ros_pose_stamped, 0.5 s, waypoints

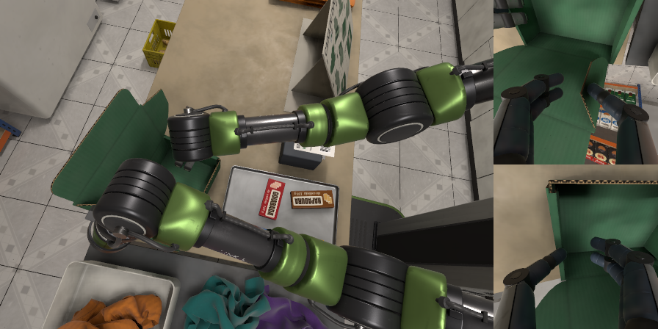R 762 -19 100, 26 10 -96, 5 99 12, 32, tips 0 -21 144, 12 28 147, -12 28 147. L 828 151 210, 42 -35 -83, 23 93 -28, 32, tips 0 25 145, 12 -24 147, -12 -25 147. Base. Camera 590 201 727, 3 -34 -94, -97 -24 5
right_pose: {position: {x: 0.7619, y: -0.0193, z: 0.0998}, orientation: {x: 0.032, y: 0.989, z: 0.054, w: 0.130}}
right_gripper: {position: 0.0319}
right_thumb: {thumb_x: 0.0000, thumb_y: -0.0210, thumb_z: 0.1437}
right_index: {index_x: 0.0115, index_y: 0.0282, index_z: 0.1466}
right_middle: {middle_x: -0.0115, middle_y: 0.0278, middle_z: 0.1467}
left_pose: {position: {x: 0.8276, y: 0.1506, z: 0.2097}, orientation: {x: 0.081, y: 0.954, z: -0.165, w: 0.236}}
left_gripper: {position: 0.0324}
left_thumb: {thumb_x: 0.0000, thumb_y: 0.0248, thumb_z: 0.1455}
left_index: {index_x: 0.0115, index_y: -0.0244, index_z: 0.1465}
left_middle: {middle_x: -0.0115, middle_y: -0.0249, middle_z: 0.1470}
base: {forward: 0.0000, left: 0.0000, turn_left: 0.000}

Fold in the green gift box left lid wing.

right_pose: {position: {x: 0.7592, y: -0.0206, z: 0.0791}, orientation: {x: 0.032, y: 0.990, z: 0.066, w: 0.121}}
right_gripper: {position: 0.0559}
right_thumb: {thumb_x: 0.0000, thumb_y: -0.0457, thumb_z: 0.1490}
right_index: {index_x: 0.0115, index_y: 0.0284, index_z: 0.1465}
right_middle: {middle_x: -0.0115, middle_y: 0.0282, middle_z: 0.1460}
left_pose: {position: {x: 0.8376, y: 0.1837, z: 0.2086}, orientation: {x: 0.081, y: 0.955, z: -0.165, w: 0.235}}
left_gripper: {position: 0.0330}
left_thumb: {thumb_x: 0.0000, thumb_y: 0.0250, thumb_z: 0.1452}
left_index: {index_x: 0.0115, index_y: -0.0239, index_z: 0.1465}
left_middle: {middle_x: -0.0115, middle_y: -0.0244, middle_z: 0.1469}
base: {forward: -0.0001, left: -0.0001, turn_left: -0.001}
